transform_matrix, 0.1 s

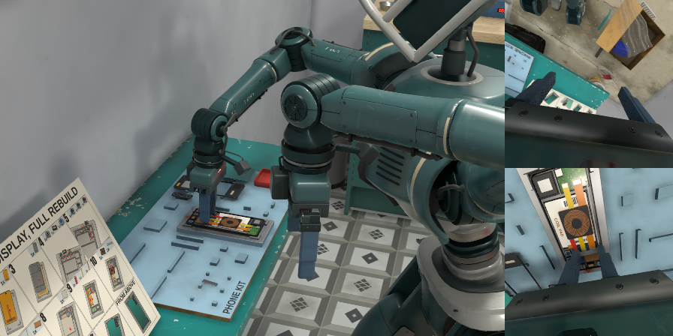R 418 -296 830, 0 0 -100, 34 94 0, 31. L 307 282 1098, 0 0 -100, 0 100 0, 110. Base. Camera 456 1147 1625, -8 -90 -43, -100 7 4
right matrix: -0.939 0.345 0.000 0.418 0.345 0.939 -0.002 -0.296 -0.001 -0.002 -1.000 0.830; gripper: 0.031
left matrix: -1.000 0.000 0.000 0.307 0.000 1.000 0.000 0.282 0.000 0.000 -1.000 1.098; gripper: 0.110
base: 0.000 0.000 0.000

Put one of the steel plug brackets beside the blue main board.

right matrix: -0.939 0.344 0.001 0.418 0.344 0.939 -0.002 -0.296 -0.001 -0.001 -1.000 0.826; gripper: 0.026
